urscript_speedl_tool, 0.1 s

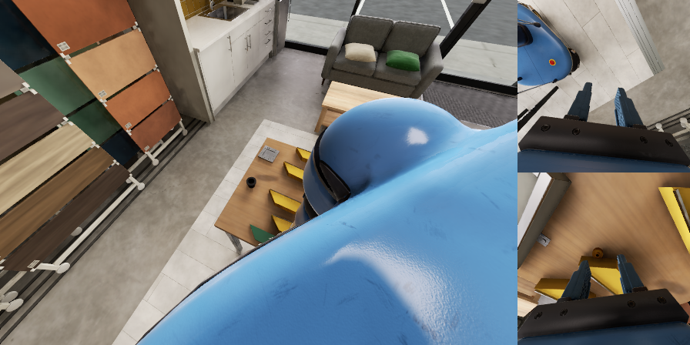R 302 776 447, -5 98 18, -86 5 -50, 47. L -440 823 -375, 0 100 0, -95 0 -33, 40. Base. Camera 854, 0 84 54, 100 0 0

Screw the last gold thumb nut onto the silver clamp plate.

speedl(in_tool([-0.002, -0.036, 0.043, 0.05, -0.26, 0.79]), a=5) # right
rq_move(140) # right
speedl(in_tool([0.000, 0.000, 0.000, 0.00, 0.00, 0.00]), a=5) # left
rq_move(146) # left
set_base([0.000, 0.000, 0.00])
